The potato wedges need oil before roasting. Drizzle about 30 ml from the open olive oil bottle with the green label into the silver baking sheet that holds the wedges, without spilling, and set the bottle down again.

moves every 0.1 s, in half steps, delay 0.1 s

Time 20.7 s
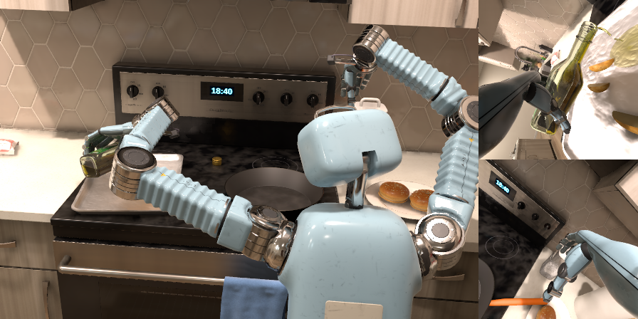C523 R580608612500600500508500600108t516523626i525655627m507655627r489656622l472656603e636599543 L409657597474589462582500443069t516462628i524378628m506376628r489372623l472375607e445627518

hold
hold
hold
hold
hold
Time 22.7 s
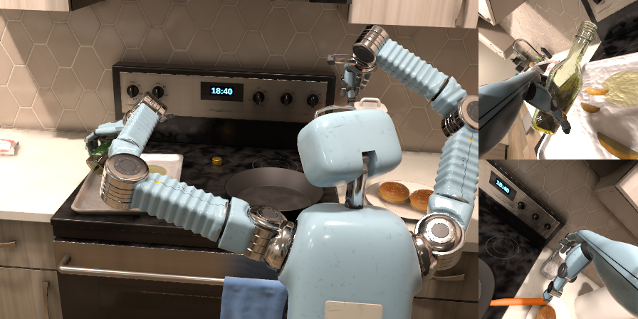C523 R580608612500600500508500600108t516523626i525655627m507655627r489656622l472656603e636599543 L414653602498600501582502443069t516462627i524378628m506375628r489372623l472375607e442626507

L577482525525510481500t501485502m500508499l501500500
L592484530522512485500
L601484531520514486500
L603486532517514484500
L603486532517516484500
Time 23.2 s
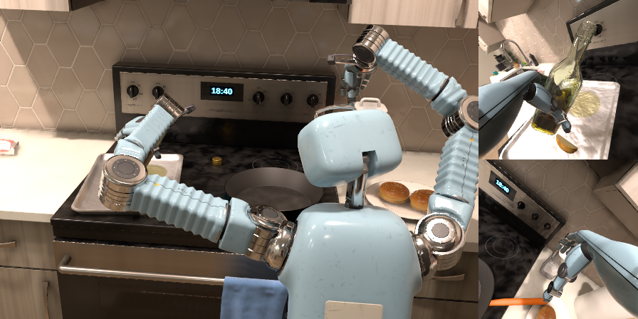C523 R580608612500600500508500600108t516523626i525655627m507655627r489656622l472656603e636599543 L438649612517596523576503435068t517461628i524378628m506375628r489372623l473374607e442626504

L603486532517516484500
L601486533517514484500
L600490535515516483500
L600494535513516484500
L600496535513516484500
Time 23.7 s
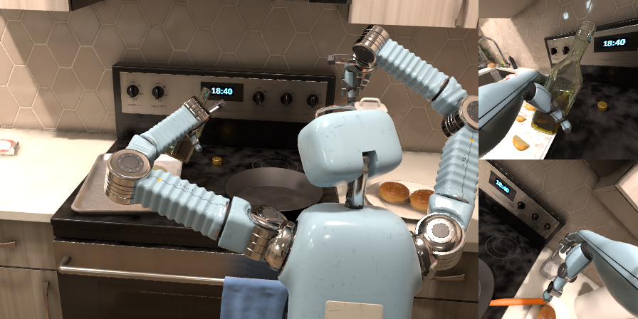C523 R580608612500600500508500600108t516523626i525655627m507655627r489656622l472656603e636599543 L468647623535587534566503425068t517461628i524378628m506375628r489372623l472374607e443626510

L601498537510518483500
L600502540509518484500e517494549
L598504540509518484500e523490551
L600500540509518484500e523496553
L599502538507516484500
